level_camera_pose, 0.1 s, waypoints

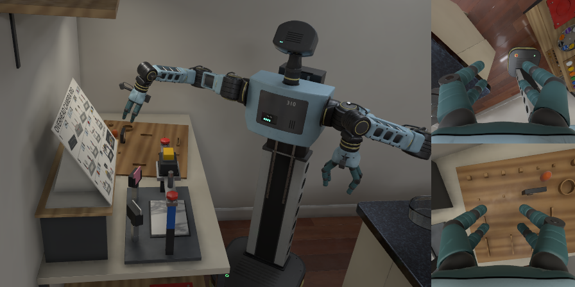R -312 764 1682, -33 94 2, 8 1 100, 51, tips 18 -34 131, 19 34 131, -19 34 131, -19 -34 131. L 468 698 1129, 0 100 0, -89 0 46, 60, tips 19 38 131, 19 -38 131, -19 -37 131, -19 38 131. Base. Camera 978, 4 46 89, 100 -9 0
R422691670467594502508501600051t500500500i500500500m500500500r500500500 L617675532500600500411500546060t500500500i500500500m500500500r500500500 B500500500

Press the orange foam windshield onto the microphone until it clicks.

R409700690466594503510500600052t500501500i500499500 Li500501500
